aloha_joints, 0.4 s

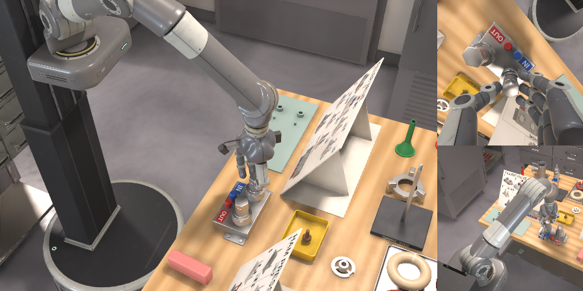R joints 29 54 25 87 -43 53 -132, 664 -127 119, 0 0 -100, -58 81 0, 34, tips 0 -29 176, 30 25 178, 0 28 179, -30 24 178. Torso joints 921. Camera 958 -1055 1206, -28 65 -70, 93 36 -4
[0.506, 0.938, 0.436, 1.521, -0.743, 0.929, -2.309, 0.23, 0.000, -0.029, 0.176, 0.030, 0.025, 0.178, 0.000, 0.028, 0.179, -0.030, 0.024, 0.178, 0.921]

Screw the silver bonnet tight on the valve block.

[0.506, 0.937, 0.436, 1.522, -0.741, 0.928, -2.307, 0.11, 0.000, -0.005, 0.166, 0.030, 0.016, 0.174, 0.000, 0.015, 0.174, -0.030, 0.016, 0.174, 0.921]
